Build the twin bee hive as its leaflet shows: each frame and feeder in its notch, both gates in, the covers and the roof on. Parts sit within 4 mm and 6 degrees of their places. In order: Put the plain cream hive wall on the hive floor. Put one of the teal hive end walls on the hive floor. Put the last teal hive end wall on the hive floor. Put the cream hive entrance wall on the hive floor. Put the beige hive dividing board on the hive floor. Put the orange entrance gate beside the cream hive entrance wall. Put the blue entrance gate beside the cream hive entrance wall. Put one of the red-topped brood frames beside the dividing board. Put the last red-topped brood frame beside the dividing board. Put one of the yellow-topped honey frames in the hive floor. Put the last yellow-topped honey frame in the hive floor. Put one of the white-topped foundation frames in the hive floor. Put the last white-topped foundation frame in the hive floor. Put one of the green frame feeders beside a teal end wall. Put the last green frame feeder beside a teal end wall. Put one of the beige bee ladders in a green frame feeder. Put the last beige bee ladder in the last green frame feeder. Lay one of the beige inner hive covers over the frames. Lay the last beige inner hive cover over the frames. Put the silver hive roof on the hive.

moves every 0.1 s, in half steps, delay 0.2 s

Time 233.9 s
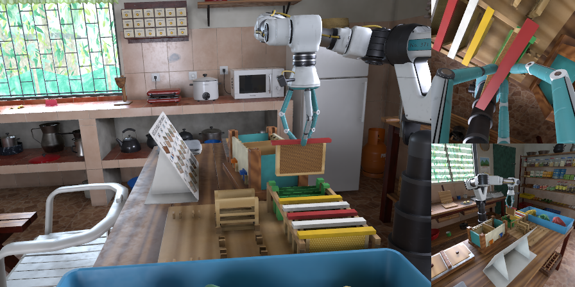C514 R553554471502600497494503600020t500484700i514510700m486510700e547472559

R481452638
R483456640502494500500
R483460640e557512635
R483462640502494498500e565514633
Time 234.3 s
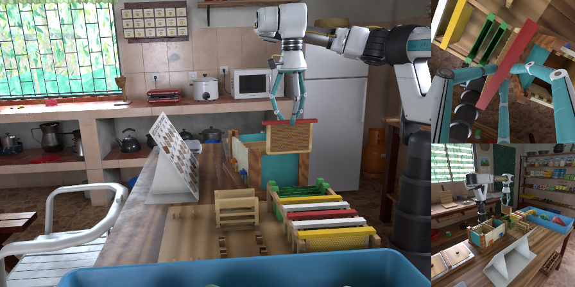C514 R549543495502600497491503600020t500484700i514510700m486510700e552470581

R481464642
R481466642502494498500
R481464642502494500500
R481464642
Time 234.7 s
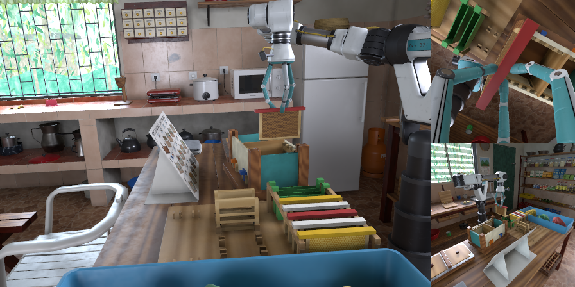C514 R546538517502600497488503599020t500484700i514510700m486510700e561472602

R481464644502494500500
R481468646
R481478646502494500500
R481504640
